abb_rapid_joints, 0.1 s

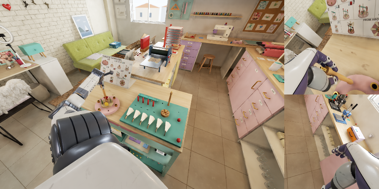R joints 102 40 -82 118 -112 102 -90, 514 -138 423, 0 0 -100, 96 -29 0, 96, tips 15 -12 123, 21 106 124, 4 106 125, -13 107 122, -28 104 102. L joints -22 57 44 71 27 -66 49, 288 842 161, 2 5 -100, -13 -99 -5, 6, tips 15 -35 124, 24 -56 126, 6 -54 124, -10 -42 58, -22 -41 52. Torso joints 821. Head 51 42. Camera 103 64 719, 47 58 -67, 77 -63 0
T_ROB_R: MoveAbsJ [101.9,39.8,-82.0,118.2,-112.1,101.8,-89.7], vmax, fine, tool0;
T_ROB_R: g_MoveTo 96.0;
T_ROB_R: Set_thumb [15.0,-11.9,123.1];
T_ROB_R: Set_index [21.1,105.6,124.2];
T_ROB_R: Set_middle [4.0,106.2,125.3];
T_ROB_R: Set_ring [-12.5,106.7,121.6];
T_ROB_R: Set_little [-28.1,104.4,102.2];
T_ROB_L: MoveAbsJ [-22.3,56.9,43.5,71.0,27.5,-65.9,49.0], vmax, fine, tool0;
T_ROB_L: g_MoveTo 5.6;
T_ROB_L: Set_thumb [15.1,-34.7,124.0];
T_ROB_L: Set_index [24.3,-56.2,125.7];
T_ROB_L: Set_middle [6.4,-54.4,124.0];
T_ROB_L: Set_ring [-9.7,-42.0,57.7];
T_ROB_L: Set_little [-21.7,-41.2,52.5];
Set_torso [821.1];
Set_head [50.8,42.0];

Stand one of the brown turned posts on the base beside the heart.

T_ROB_R: MoveAbsJ [102.0,39.8,-82.0,118.2,-112.1,101.8,-89.7], vmax, fine, tool0;
T_ROB_L: MoveAbsJ [-22.2,56.9,43.3,70.8,27.5,-65.8,49.0], vmax, fine, tool0;
T_ROB_L: g_MoveTo 8.2;
T_ROB_L: Set_thumb [15.1,-32.6,124.0];
T_ROB_L: Set_index [24.3,-58.3,125.8];
T_ROB_L: Set_middle [6.4,-56.4,123.9];
T_ROB_L: Set_ring [-9.8,-41.7,59.1];
T_ROB_L: Set_little [-21.7,-40.2,53.3];
